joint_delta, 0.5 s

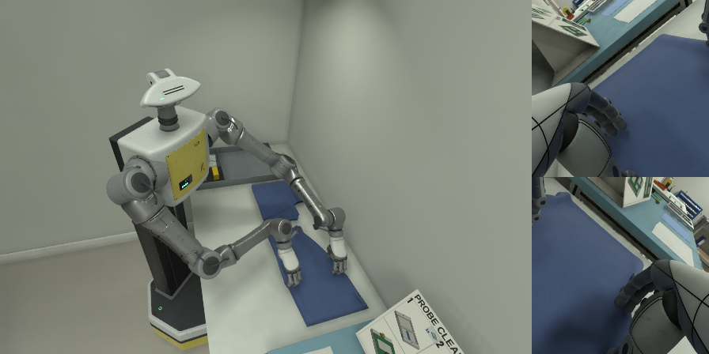R joints 36 1 -63 76 -4 -101 107, 588 28 33, 1 -1 -100, 76 -65 2, 55, tips 13 15 134, 25 87 135, 7 87 135, -12 87 131. L joints 44 31 -49 68 66 -45 -20, 736 166 34, 1 -2 -100, -64 77 -2, 55, tips 13 -15 134, 25 -86 136, 7 -87 135, -11 -87 131. Torso joints 851. Base. Camera 718 -649 1159, -30 70 -65, 90 44 6

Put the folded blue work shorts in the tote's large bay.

R500495484460505536518501t500500500i500500500m500500500r500500500 L501479497450517520461501t500500500i500500500m500500500r500500500 B500500500
